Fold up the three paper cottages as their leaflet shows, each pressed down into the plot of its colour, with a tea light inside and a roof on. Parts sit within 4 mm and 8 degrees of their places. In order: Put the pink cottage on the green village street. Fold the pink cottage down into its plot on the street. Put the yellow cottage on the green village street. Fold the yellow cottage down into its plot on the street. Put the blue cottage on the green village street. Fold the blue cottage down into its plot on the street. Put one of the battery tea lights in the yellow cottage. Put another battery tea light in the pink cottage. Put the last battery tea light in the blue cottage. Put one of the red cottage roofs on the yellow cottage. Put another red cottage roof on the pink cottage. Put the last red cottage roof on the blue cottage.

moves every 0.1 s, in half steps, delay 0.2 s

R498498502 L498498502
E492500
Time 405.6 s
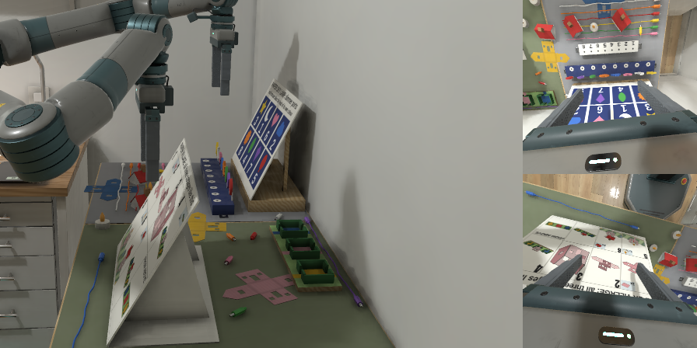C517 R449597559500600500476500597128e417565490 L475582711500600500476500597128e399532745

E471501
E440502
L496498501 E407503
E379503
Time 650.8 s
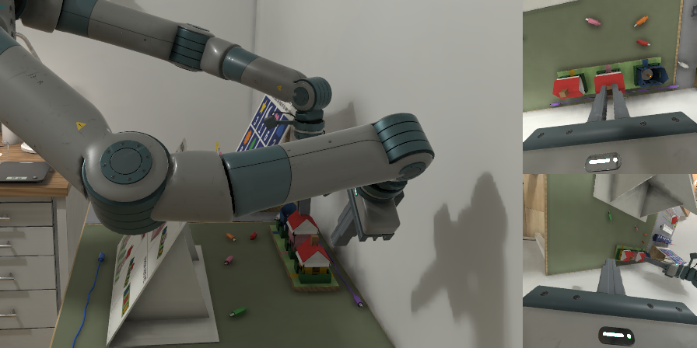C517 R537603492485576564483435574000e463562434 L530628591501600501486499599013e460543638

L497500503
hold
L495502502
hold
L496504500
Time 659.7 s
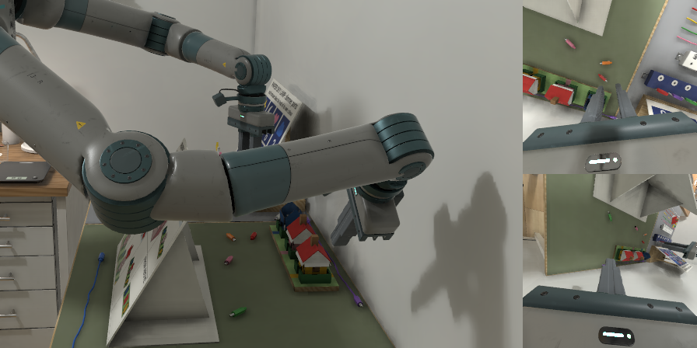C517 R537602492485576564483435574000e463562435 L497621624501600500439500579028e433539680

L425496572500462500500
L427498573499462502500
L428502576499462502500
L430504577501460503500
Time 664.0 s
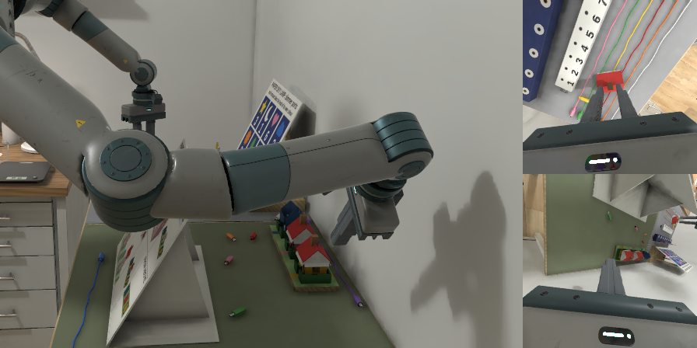C517 R536602493485576564483435574000e463562435 L419640719500600500430500429030e352519710

L498500499
L498502499500500500503
L496506498
L499508497500500500497
L499512497
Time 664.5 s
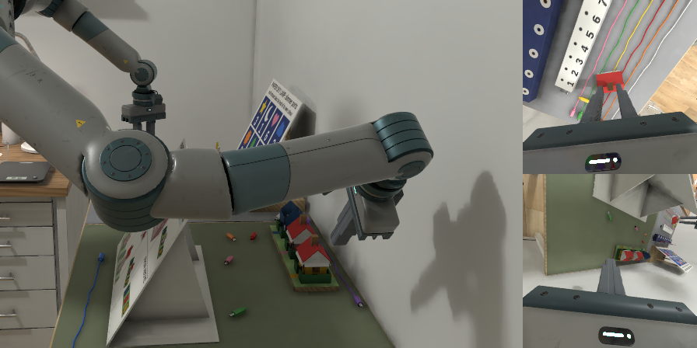C517 R536602493485576564483435574000e463562435 L419640719500600500430500429033e352519710

L499514497
L496516498
L498516499
L498514499
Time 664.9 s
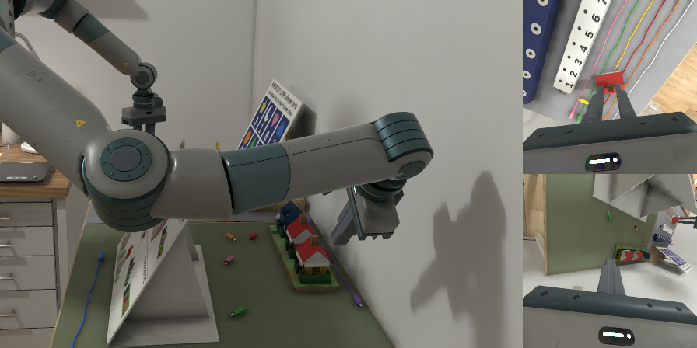C517 R536602493485576564483435574000e463562435 L419642719500600500430500429027e353520710

L499512497500500500503
L497510497
L497506497501502498496
hold
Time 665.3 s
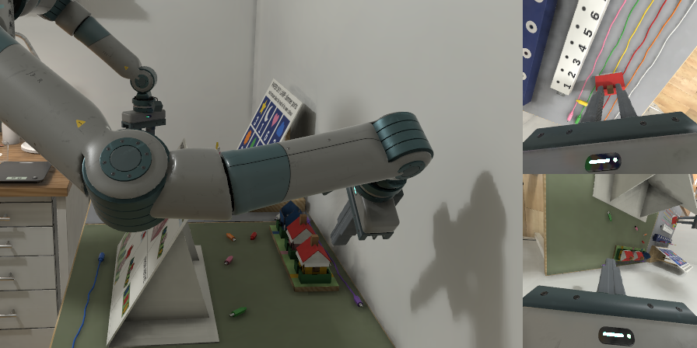C517 R536602493485576564483435574000e463562435 L419645719500600500430499429030e354522710

L499500497
L499498497500500500500
hold
hold
hold
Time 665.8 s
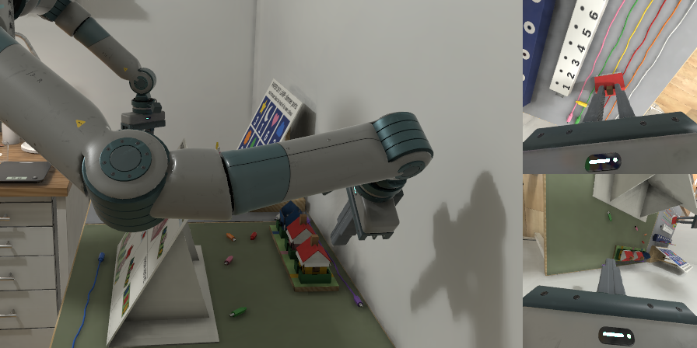C517 R536602493485576564483435574000e463562435 L419646719500600500429500429024e354522710

hold
hold
L498498499500500500494
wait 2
L499498497500500500494
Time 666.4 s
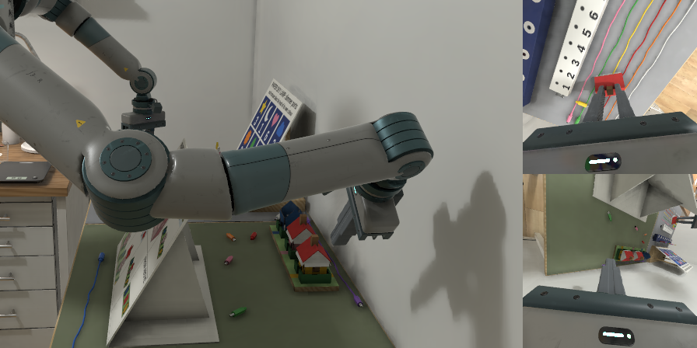C517 R536602493485576564483435574000e463562435 L419646719500600500429500429022e354522710

hold
L499498497500500500496
hold
L498498499500500500496
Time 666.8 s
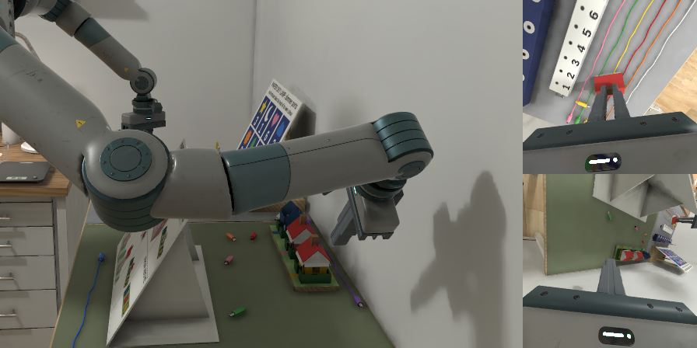C517 R536602493485576564483435574000e463562435 L419646719500600499429499429013e354522710

L498498499502500501504
hold
hold
L499498497501500498500
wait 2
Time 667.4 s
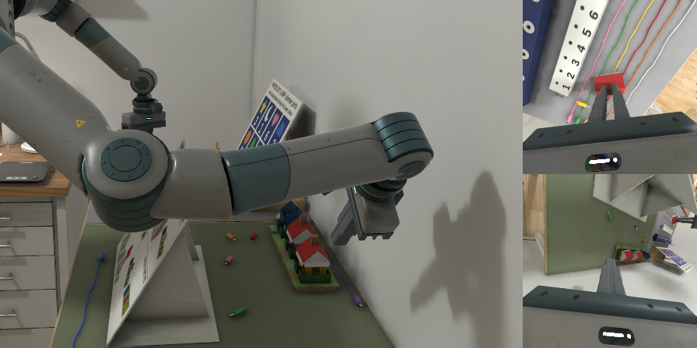C517 R536602493485576564483435574000e463562435 L419646719499600500429500429013e354522710

hold
L498488499
L498476499
L498456499
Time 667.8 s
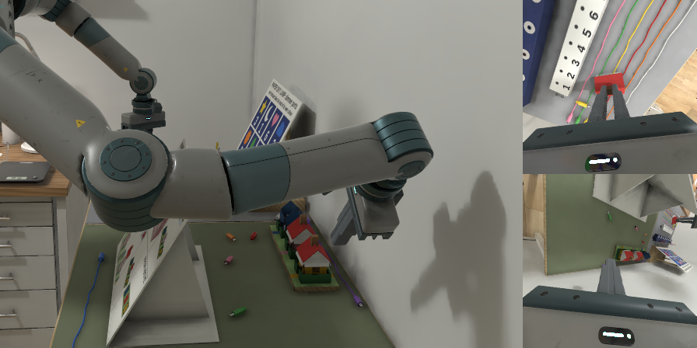C517 R536602493485576564483435574000e463562435 L419646719500600500429500429013e354522710

L500442496
L504430491499502502500
L510426482499508502500
L518436468499518502500
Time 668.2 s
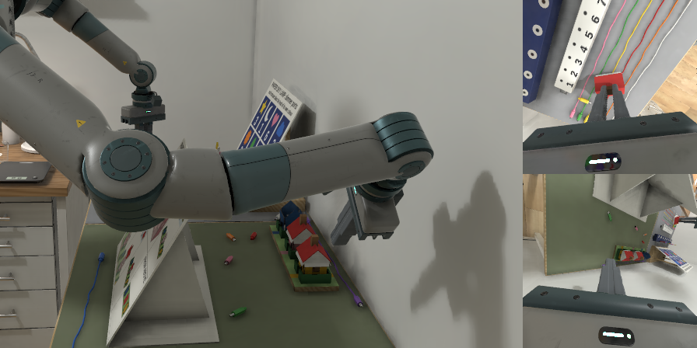C517 R536602493485576564483435574000e463562435 L419639719500600500429500429013e352520710

L525448456500528500500
L533458449500534500500
L537464444500538500500
L539466440500538500500
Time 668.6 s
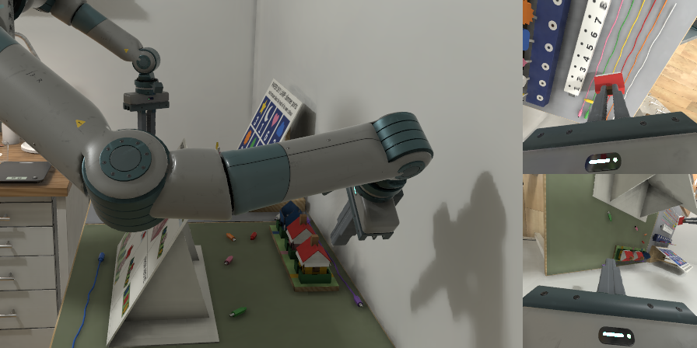C517 R536602493485576564483435574000e463562435 L422629714500600500422500437013e349517710

L539466439500538500500
L538466438500540500500
L540468437500540500500
L544474434500540500500
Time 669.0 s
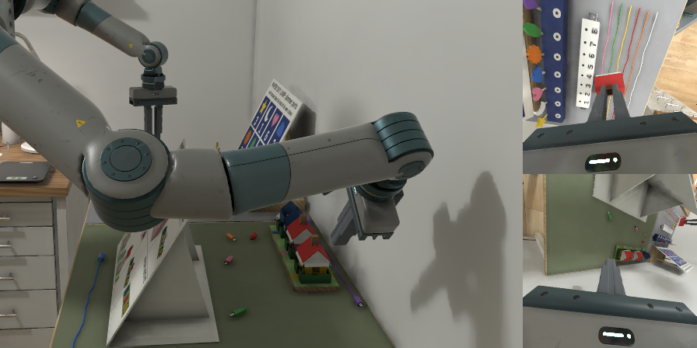C517 R536602493485576564483435574000e463562435 L429624705500600500411500455013e352518710

L549480432500538500500e551522502
L552486429498538499500
L552490429500538500500
L551492431500538500500
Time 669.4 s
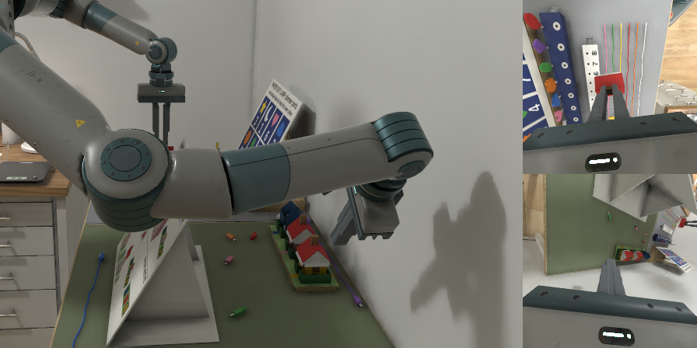C517 R536602493485576564483435574000e463562435 L436620694500600500403500476013e357521711

L553492431500538500500
L552492429500538500500
L551494426500540500500e576524491
L551494426500540500500
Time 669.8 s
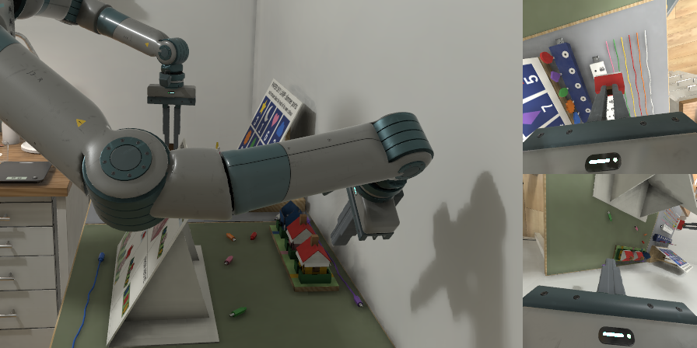C517 R536602493485576564483435574000e463562435 L445619683500600500400500498013e367525710

L552492429500540500500
L553492427500538500500
L554494425498538499500
L554494425498538499500
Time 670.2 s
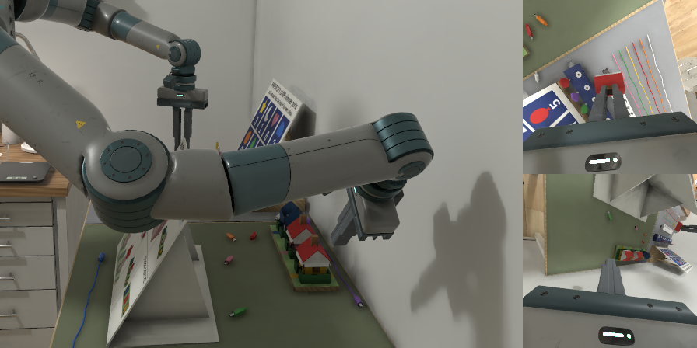C517 R536603493485576564483435574000e463562435 L454619671499600500402499520013e378529709

L555492428498538499500
L555492428501538498500
L554492425501538498500
L554494425501540498500
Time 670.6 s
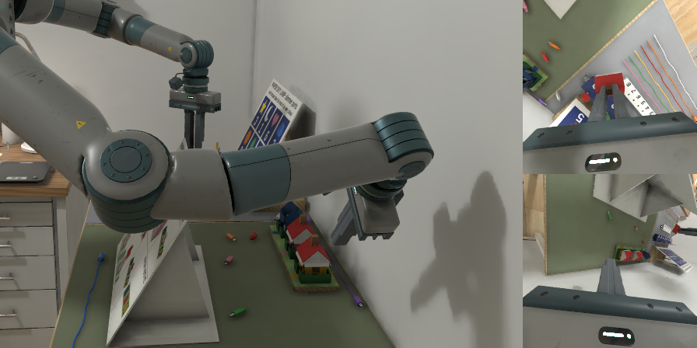C517 R536602493485576564483435574000e463562435 L463618660499600500409500541013e391532705

L555492428500540500500
L556494430500540500500
L557494433500538500500
L562496437501538498500
